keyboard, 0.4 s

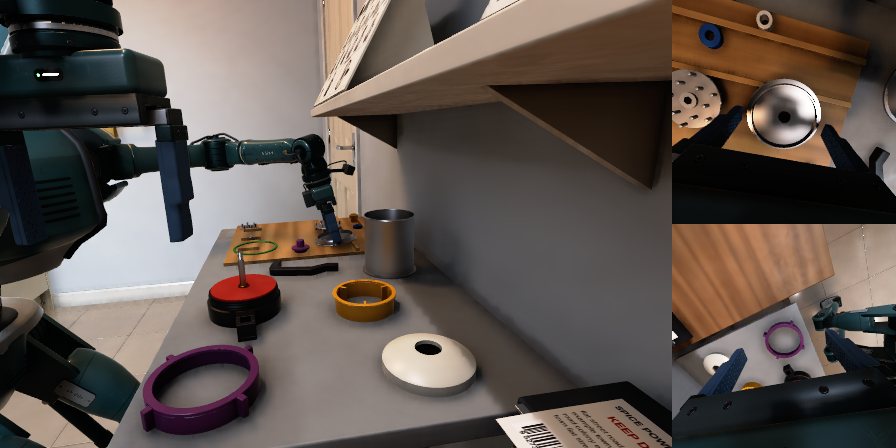R -182 67 286, 0 100 0, -100 0 5, 110. L -18 250 920, 23 97 3, 16 -1 -99, 110. Base. Camera 286, -1 25 97, 100 4 0

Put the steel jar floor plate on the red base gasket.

L> d3 f10
